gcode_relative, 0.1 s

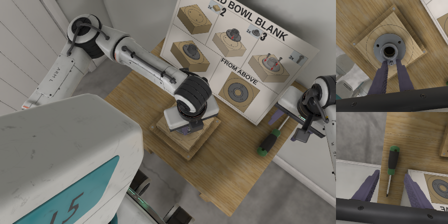R 546 -188 907, 0 0 -100, 0 100 0, 64. L 380 21 878, 0 0 -100, 87 -50 0, 22. Base. Camera 196 -101 1641, 23 25 -94, 65 -76 -5

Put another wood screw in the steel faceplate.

T2 G91 G1 X0.1 Y-0.7 Z10.8
